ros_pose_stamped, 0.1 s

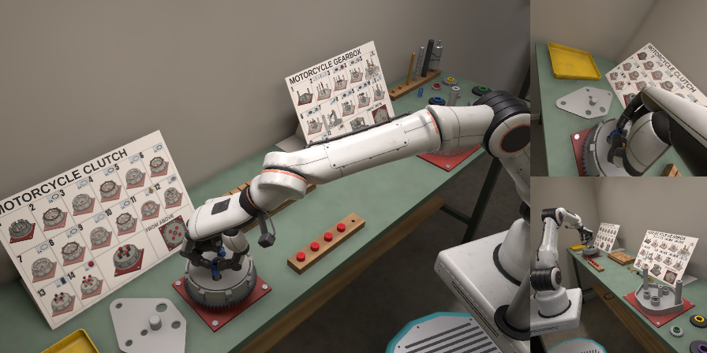R 219 770 959, 2 5 -100, 47 88 5, 3, tips 25 48 154, 26 81 156, 9 64 89, -14 61 79, -31 60 72. Base. Camera -429 882 1727, 73 -26 -63, -34 -94 -1
pose: {position: {x: 0.2191, y: 0.7704, z: 0.9586}, orientation: {x: 0.243, y: 0.970, z: 0.024, w: 0.004}}
gripper: {position: 0.0030}
thumb: {thumb_x: 0.0248, thumb_y: 0.0483, thumb_z: 0.1541}
index: {index_x: 0.0257, index_y: 0.0810, index_z: 0.1564}
middle: {middle_x: 0.0090, middle_y: 0.0641, middle_z: 0.0890}
ring: {ring_x: -0.0141, ring_y: 0.0609, ring_z: 0.0794}
little: {little_x: -0.0312, little_y: 0.0598, little_z: 0.0723}
base: {forward: 0.0000, left: 0.0000, turn_left: 0.000}

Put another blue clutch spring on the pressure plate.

pose: {position: {x: 0.2199, y: 0.7700, z: 0.9586}, orientation: {x: 0.243, y: 0.970, z: 0.022, w: 0.004}}
gripper: {position: 0.0000}
thumb: {thumb_x: 0.0257, thumb_y: 0.0550, thumb_z: 0.1518}
index: {index_x: 0.0269, index_y: 0.0740, index_z: 0.1531}
middle: {middle_x: 0.0090, middle_y: 0.0642, middle_z: 0.0890}
ring: {ring_x: -0.0143, ring_y: 0.0613, ring_z: 0.0791}
little: {little_x: -0.0303, little_y: 0.0590, little_z: 0.0723}
